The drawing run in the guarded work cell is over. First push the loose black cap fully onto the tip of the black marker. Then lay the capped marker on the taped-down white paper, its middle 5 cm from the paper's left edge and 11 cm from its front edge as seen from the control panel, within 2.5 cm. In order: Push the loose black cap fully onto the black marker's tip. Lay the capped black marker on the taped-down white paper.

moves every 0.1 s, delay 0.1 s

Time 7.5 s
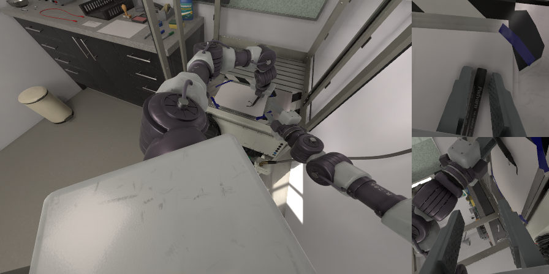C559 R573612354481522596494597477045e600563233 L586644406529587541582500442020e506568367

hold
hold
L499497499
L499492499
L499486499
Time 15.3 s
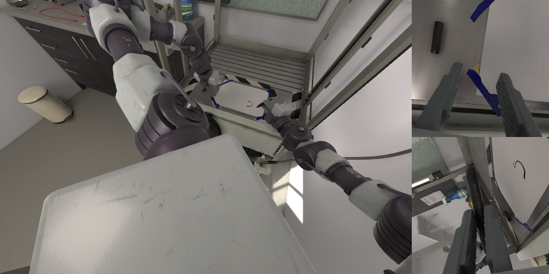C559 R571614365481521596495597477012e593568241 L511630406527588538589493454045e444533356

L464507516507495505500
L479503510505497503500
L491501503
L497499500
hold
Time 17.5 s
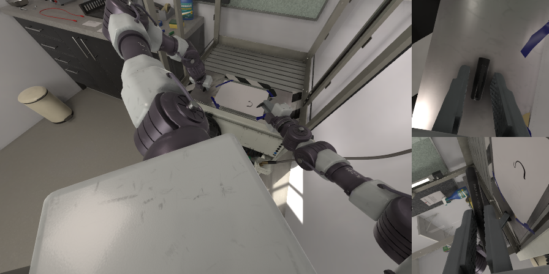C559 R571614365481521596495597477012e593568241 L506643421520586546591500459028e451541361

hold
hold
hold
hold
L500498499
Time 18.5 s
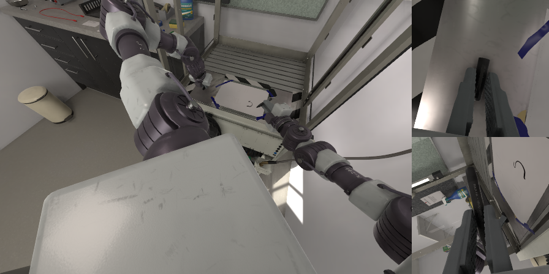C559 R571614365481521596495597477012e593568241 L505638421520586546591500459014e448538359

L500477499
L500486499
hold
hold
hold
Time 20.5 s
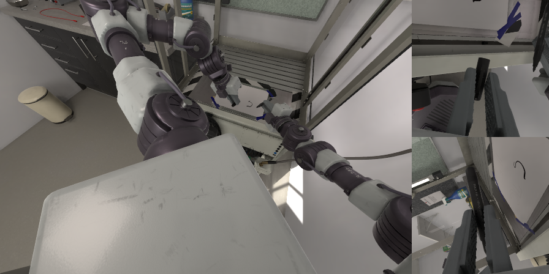C559 R571614365481521596495597477012e593568242 L545615356555583496567453443014e446538358

L532489462492506494500
L525493479495504496500
L519497494497502497500
L515500504
L512502507
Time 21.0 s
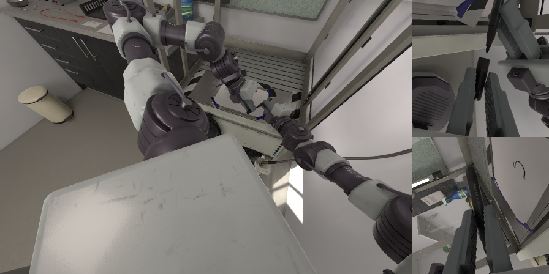C559 R570614365481521596495597477012e593568242 L557612347559579486561444444014e454543363

L507501505500500500500
hold
hold
hold
L500498500
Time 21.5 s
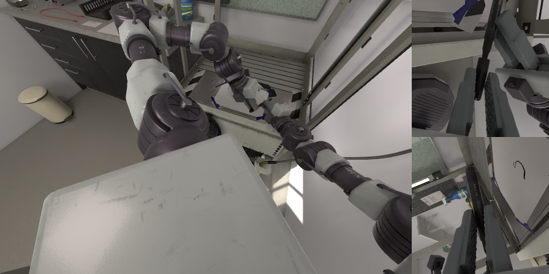C559 R570614365481521596495597477012e593568242 L558613349559579485561444444014e455544363

L501498501
L502499502
L503499502
L503500502
L504500502
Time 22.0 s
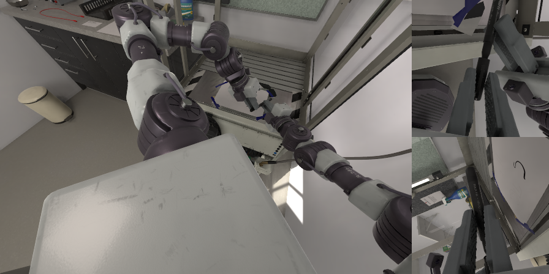C559 R571614365482521596495597477012e592568242 L560613350559579485561444444014e456544364

L504500502
L503500502
hold
L500499500
hold
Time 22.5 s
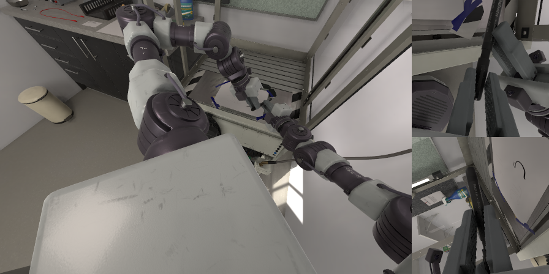C559 R570614365482521596495597477012e593568242 L561613351559579485561444444014e458545364

hold
L502499501
L505500503
L507501505
L507501505
L505500504
L504499504
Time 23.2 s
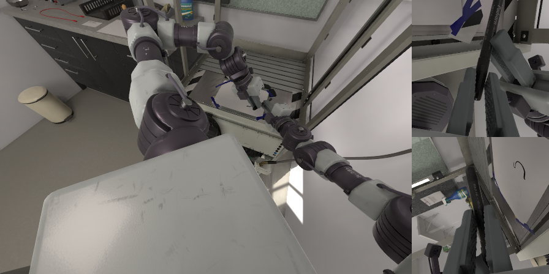C559 R571614365482522596495597477012e592568242 L563614353559579485560444443014e460547365

L503499503
L502499502
L499498500
L496498497
L495497496
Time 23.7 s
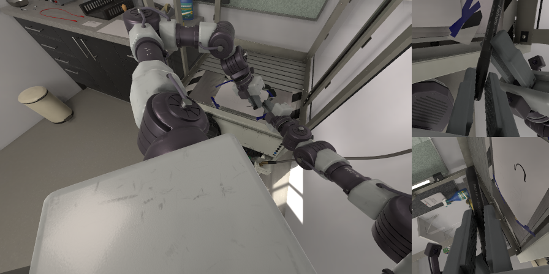C559 R571614366482522596495597477012e592568242 L564614353559579485561444443014e460547365

L495497495
R500499498
hold
hold
R502500499500501500524
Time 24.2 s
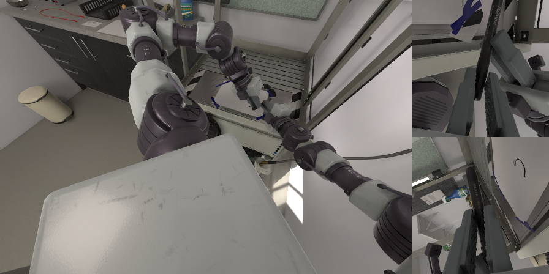C559 R570614365481521596495597477012e593568241 L563613353559579486561444444014e459546365

hold
hold
hold
R499498499
hold
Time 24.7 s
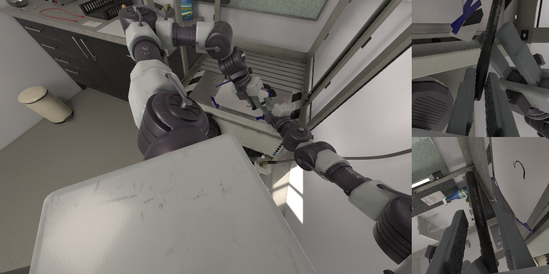C559 R571614365481521596494597477036e593568241 L562613352559579486561444444014e459546365

R499498497 L499500499
R501497489 L496503504502499501500
R503494480 L492507512504497503500
R505492472 L486514524508494506500
R504491468 L480519535511492508500
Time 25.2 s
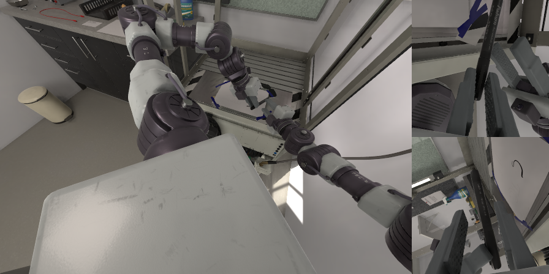C559 R571613359482521596494597477036e597565237 L560616357557582491565449443014e458546365

R504493471e515486483 L475524543513491509500
R502493475 L473525547514490510500
R501494478 L471526549515489511500
R502494477e509488488 L471525550515489511500
R502494477e507484491 L471524549515489511500
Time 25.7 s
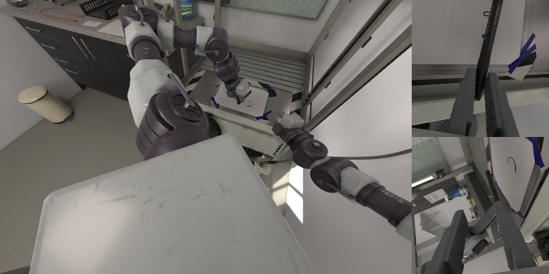C559 R573610347482521596494597477036e604559229 L547628380542589519580473446014e459546365

R502494477e506483492 L471523548515489510500
R501494479e506487491 L472522546515489510500
R501495481e504488494 L475520541513490509500
R500495486 L481516529510493507500
R500496490 L487512520507495505500
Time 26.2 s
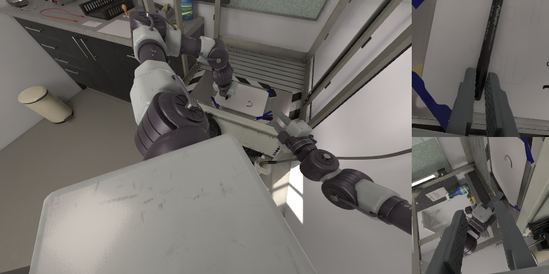C559 R574608338482522596494597477036e606554225 L536639399525588541590495456014e462550366

R500498494 L493511509
L498509503
L499505500501500500500
hold
hold
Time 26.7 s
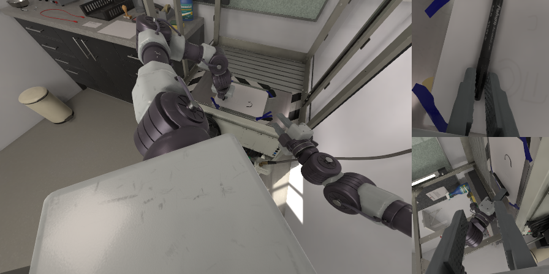C559 R574608337482521596494597477036e607552224 L534644403520586546591500459014e464552367

hold
L500499498500500500514
L500499498500500500512
hold
hold
L500497499
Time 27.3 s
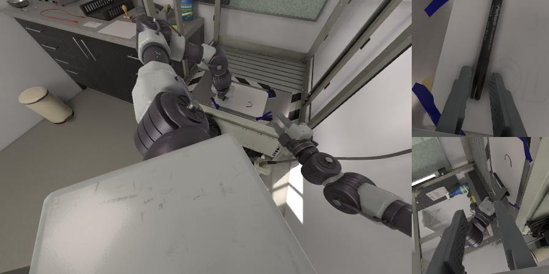C559 R574608337482521596494597477036e607552224 L534644403520586546591500459026e464552367

L500491499
L499483499
R499499498 L494475496
L488471493e485490495
L477469488
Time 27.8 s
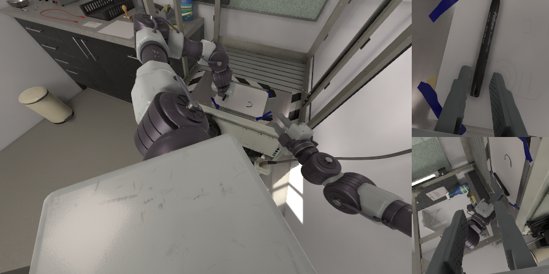C559 R574608337481521596494597477036e607552224 L533638403520586546591500459026e461549366

L470469485
L467470484
L469473484
L476479487
L484485491
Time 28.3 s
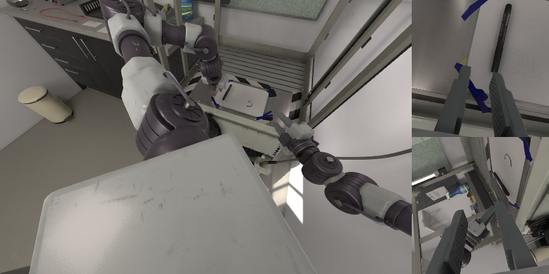C559 R574607337482521596495597477036e607552224 L521624397521586546591500459026e450539360

L492492495
hold
hold
hold
hold
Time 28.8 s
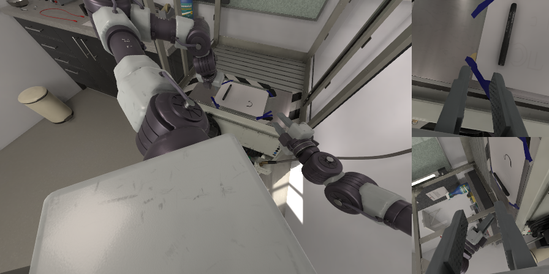C559 R574607337482521596494597477036e607552224 L516621395520586546591500459026e446535357

hold
hold
hold
hold
hold
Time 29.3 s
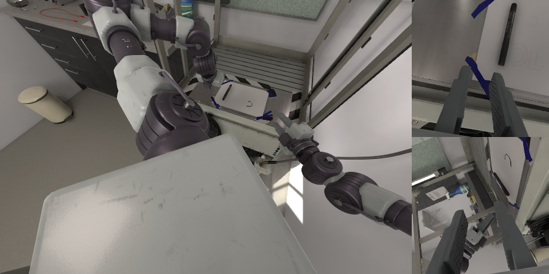C559 R574607337482521596494597477036e607552224 L516621395520586546591500459026e446535357

done
